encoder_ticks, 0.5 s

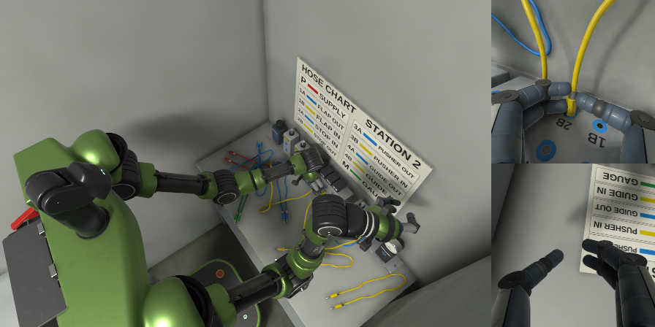R joints 1 42 130 -38 -101 -118, 643 -297 514, 82 0 -57, -15 97 -21, 24, tips 0 -21 145, 12 20 147, -12 20 147. L joints -15 40 54 -16 -93 -74, 696 34 39, 9 -42 -90, 0 91 -42, 5, tips 0 11 128, 12 -10 130, -12 -12 130. Torso joints 628. Base. Camera 212 -380 1277, 22 48 -85, 83 -54 -10
2061,2522,3525,1615,901,703,24,0,-21,145,12,20,147,-12,20,147,1878,2501,2662,1866,984,1211,5,0,11,128,12,-10,130,-12,-12,130,628,0,0,2048

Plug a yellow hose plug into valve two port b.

2061,2522,3520,1615,904,705,24,0,-21,145,12,19,147,-12,20,147,1880,2517,2634,1866,997,1214,0,0,-4,117,12,2,123,-12,1,123,628,0,0,2048
